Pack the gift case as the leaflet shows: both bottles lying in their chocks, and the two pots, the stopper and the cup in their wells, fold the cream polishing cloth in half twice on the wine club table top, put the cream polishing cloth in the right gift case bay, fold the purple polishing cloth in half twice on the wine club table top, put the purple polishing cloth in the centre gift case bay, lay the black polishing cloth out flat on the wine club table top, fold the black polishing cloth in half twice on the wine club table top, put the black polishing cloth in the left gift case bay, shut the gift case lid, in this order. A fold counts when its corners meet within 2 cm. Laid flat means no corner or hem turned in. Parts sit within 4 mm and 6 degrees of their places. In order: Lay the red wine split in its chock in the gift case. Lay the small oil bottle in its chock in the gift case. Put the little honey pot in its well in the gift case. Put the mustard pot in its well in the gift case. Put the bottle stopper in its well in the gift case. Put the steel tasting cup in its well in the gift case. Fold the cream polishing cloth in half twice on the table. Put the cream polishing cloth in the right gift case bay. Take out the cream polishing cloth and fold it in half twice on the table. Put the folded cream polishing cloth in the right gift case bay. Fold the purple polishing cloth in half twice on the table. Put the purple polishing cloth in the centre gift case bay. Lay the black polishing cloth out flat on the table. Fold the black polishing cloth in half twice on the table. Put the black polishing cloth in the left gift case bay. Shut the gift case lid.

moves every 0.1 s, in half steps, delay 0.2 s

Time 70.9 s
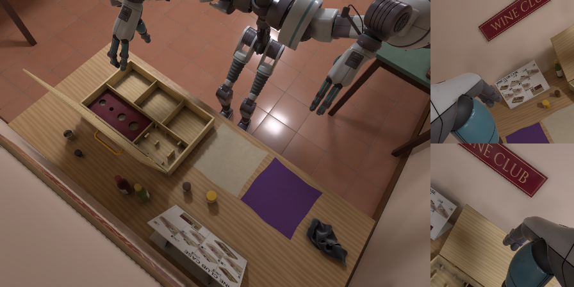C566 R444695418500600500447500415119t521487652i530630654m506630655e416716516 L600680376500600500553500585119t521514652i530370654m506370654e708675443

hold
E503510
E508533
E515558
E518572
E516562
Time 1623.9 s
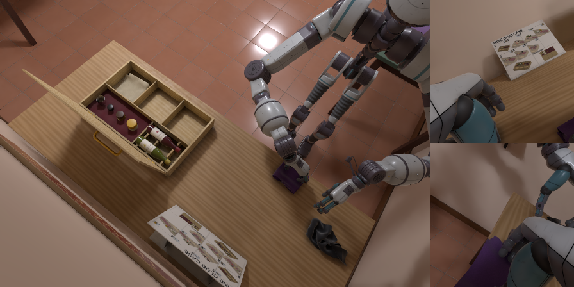C566 R628839361502600500580499440058t522519653i530597654m505598655e578798481 L650818320466593489563531572070t521487653i530397655m505397655e798790367

Rt500501500m500500499
R499504498500504500500
hold
Rt499500500m499500500
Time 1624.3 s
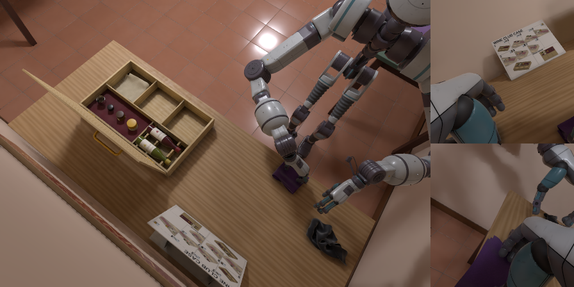C566 R628840360502600500577499436058t522519653i530597654m506597655e578798482 L650818320466593489563531572070t521487653i530397655m505397655e798790367

hold
hold
R500488500
R501478502t499501500i500499500m500499500
R508478497500508500500t500503500i500498500
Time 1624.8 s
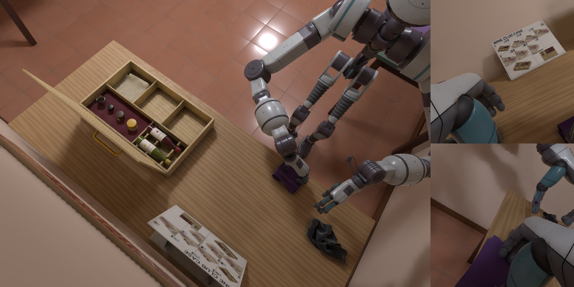C566 R628840360501600500576499435058t522519653i530597654m505597654e578798482 L650818320466593489563531572070t521487653i530397655m505397655e798790367

R514488495500514500500t501511499i500493500m500497500
R518496495500518500500t500501500i500499500m500500501
R518498495501520502500t500502500i500497500m500497500
R518498495501520502500t500501500i500498500m500499500
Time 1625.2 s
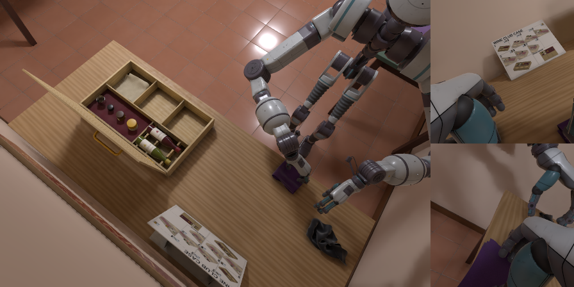C566 R629836360502600500573499432053t522522653i530595654m505596654e578798482 L650818320466593489563531572070t521487653i530397655m505397655e798790367

R518498495501518502500t500510499i500493499m500496499
R519500496501518502500t500501500i500499500m500498500
R519500496501518502500t500501500i500498500m500496500
R518498495501518502500m500496501
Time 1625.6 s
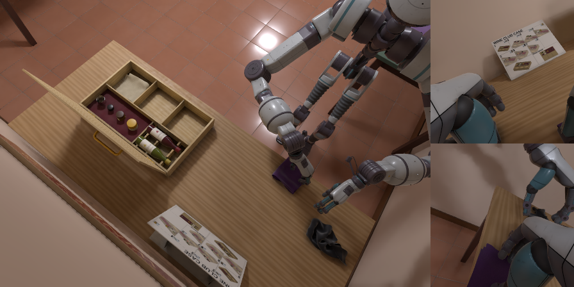C566 R632836359501600501563500422045t522527653i530590654m505594654e579799482 L650818320466593489563531572070t521487653i530397655m505397655e798790367

R517498496501520502500t500502500i500497500m500496500
R518498495501520502500t500499500i500501500m500499500
R518498495501518502500t500508499i500495499m500498499
R520498493501518502500t500499500i500500501m500499500
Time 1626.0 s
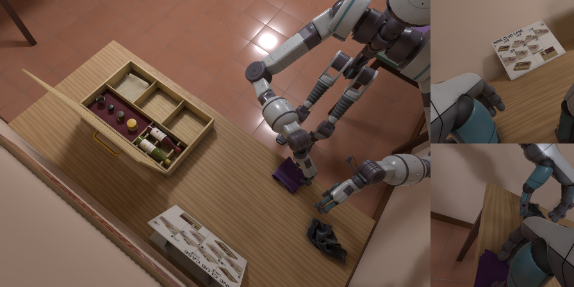C566 R636835358500600502552502415041t522528653i530588654m505589655e580801482 L650818320466593489563531572070t521487653i530397655m505397655e798790367

R521498495501518502500t500503500i500497500m500496500e509504491
R521498495501520502500t500501501i500497501m500496501
R517500496501520502500i500495500m500496501
R517504496501518502500t500503500i500495500m500495500
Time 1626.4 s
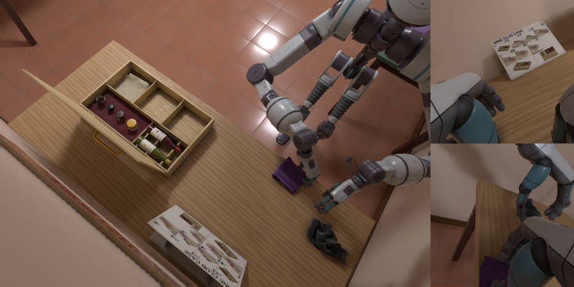C566 R640835357500600503540503408037t522530653i530587655m506587654e583803480 L650818320466593489563531572070t521487653i530397655m505397655e798790367

R517506496501514502500t500504500i500496500m500495500
R515510494501508502500t500508499i500495499m500497499
R511514495t499500500i500499500m500499500
R503512498t500499500i500499500m500499500
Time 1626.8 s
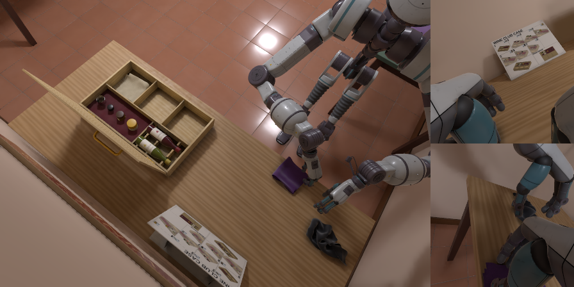C566 R643835357500600504528504404027t522533653i530581655m506581655e585804479 L650818320466593489563531572070t521487653i530397655m505397655e798790367

Rt500507498i500494499m500496499
Rt500500501i500501500m500499500
R502500499t500500501
hold
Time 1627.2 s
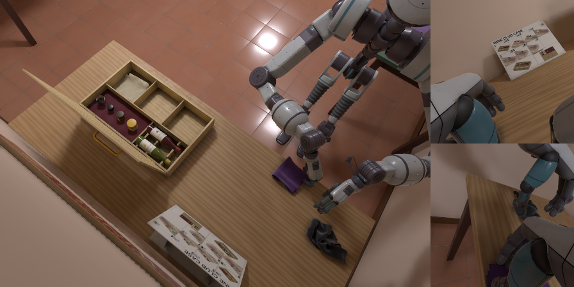C566 R644837356499600505527505404022t522536653i530578654m506579654e586806478 L650818320466593489563531572070t521487653i530397655m505397655e798790367

Rt500499500m500501500
hold
R500506500
R498510501
R498512501
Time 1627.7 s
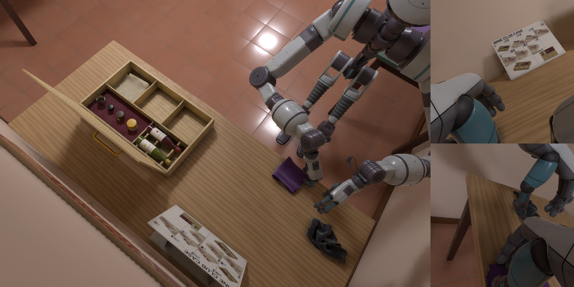C566 R644837356499600504527504404023t521536653i530580654m506579654e587806478 L650818320466593489563531572070t521487653i530397655m505397655e798790367

R500510500
R501508502
hold
R500504500
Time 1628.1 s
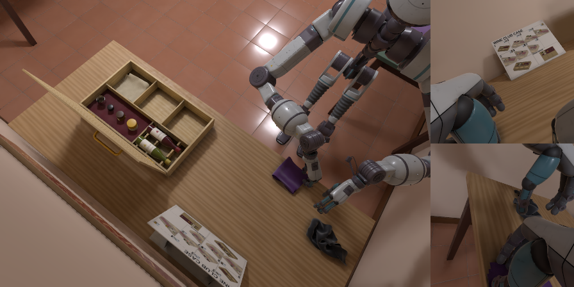C566 R644839356499600504527504404023t521536653i530580654m506579654e587806479 L650818320466593489563531572070t521487653i530397655m505397655e798790367

R502504499
R502504499
hold
R500504500m500501501
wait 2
R502504499
R502504496t501509498i500495499m500498500
Rt502521494i500487496m500494498
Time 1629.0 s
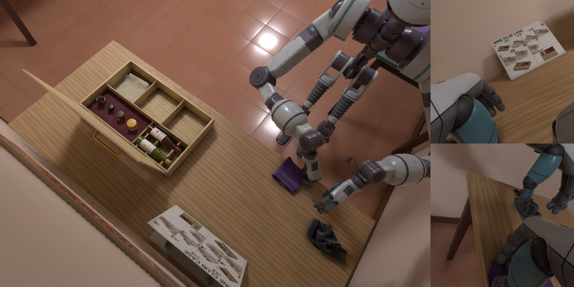C566 R644840356499600504527504404023t521536653i530580654m506579654e587806479 L650818320466593489563531572070t521487653i530397655m505397655e798790367

R502504496t504533488i499480493m501491496
Rt503529488i499482493m501491496
Rt502515494i500490497m500494498
Rt502508497i500492498m500498501
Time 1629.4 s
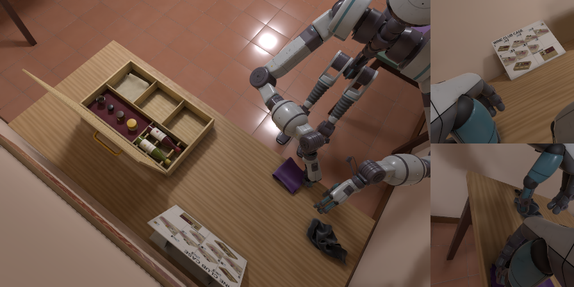C566 R644840356499600504527504404000t523556648i529568651m506572651e587807479 L650818320466593489563531572070t521487653i530397655m505397655e798790367

Rt501504499i500494499m500500502
Rt500500501i500496500m500501502
Rt500498502i500498500
Rt500496502i500500501m500502501
Rt500496502
Rt500496502i500502501m500502502
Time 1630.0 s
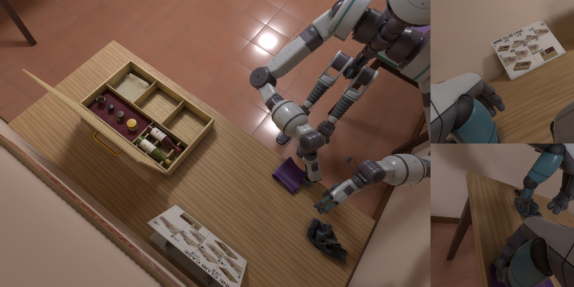C566 R644840356499600504527504404000t522554650i530568653m506569652e587807478 L650818320466593489563531572070t521487653i530397655m505397655e798790367

Rt500496502
Rt500496501
Rt500497501
R500500500
R500490500t500498501i500502501
R500482500
R500480500497494500500t500497500i500503500m500502500
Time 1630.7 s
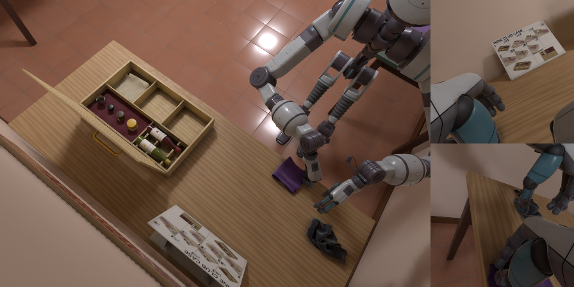C566 R644840356499600504527504404002t521548652i530570654m506570654e587806478 L650818320466593489563531572070t521487653i530397655m505397655e798790367

R498486501497488500500t500497500i500502500
R496490501497486500500t500493500i500505500m500505500
R497490500499484498500t500496500i500502500m500502500
R498490501499484498500t500494500i500504500m500505500
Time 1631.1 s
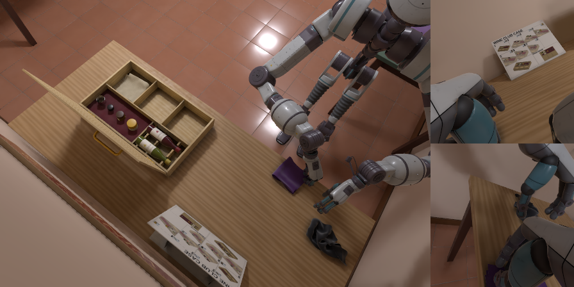C566 R644836356499600503532503405007t521545653i530573654m506572654e586805478 L650818320466593489563531572070t521487653i530397655m505397655e798790367

R498490501497484500500t500498500i500502500m500502500
R498494501497484500500t500496500i500504500m500505500
R498494501499486498500m500502500
R498496501500490500500t500497500i500503500m500503500
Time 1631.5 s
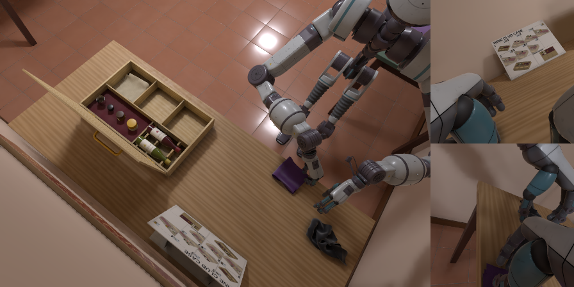C566 R643834356499600501542501409017t521539653i530577654m506577654e584803479 L650818320466593489563531572070t521487653i530397655m505397655e798790367

R498496501500492500500
R498498501
hold
hold
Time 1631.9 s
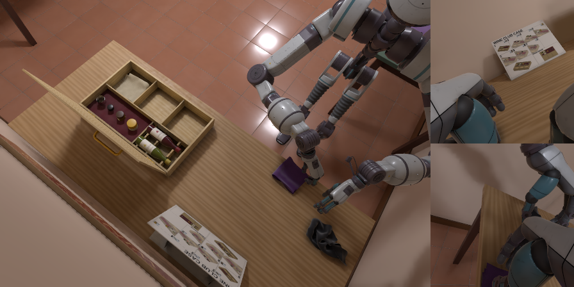C566 R643833357499600501549501413023t521536653i530580654m506580654e583802479 L650818320466593489563531572070t521487653i530397655m505397655e798790367

hold
R503508500
R502518503
R501526504
R500528503
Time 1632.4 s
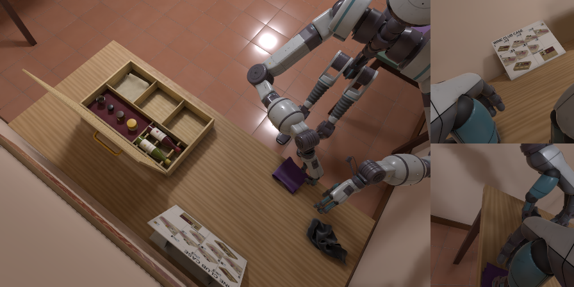C566 R643834357500600501549501413023t521536653i530580654m506580654e583802479 L650818320466593489563531572070t521487653i530397655m505397655e798790367

R501524502
R501518502
R500512500
hold
